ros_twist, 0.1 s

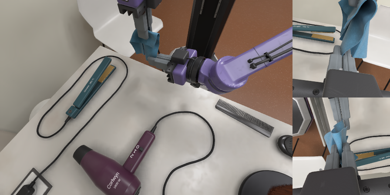R 571 -21 982, 0 0 -100, 100 0 0, 9. L 580 4 894, 0 -98 -21, -100 0 0, 5. Camera 830 180 1241, -32 -32 -89, -52 84 -12

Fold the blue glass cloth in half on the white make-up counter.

right_twist: {linear: {x: 0.000, y: 0.000, z: 0.000}, angular: {x: 0.00, y: 0.00, z: 0.00}}
right_gripper: {position: 0.008}
left_twist: {linear: {x: 0.001, y: 0.092, z: 0.056}, angular: {x: 0.65, y: -0.01, z: 0.02}}
left_gripper: {position: 0.000}
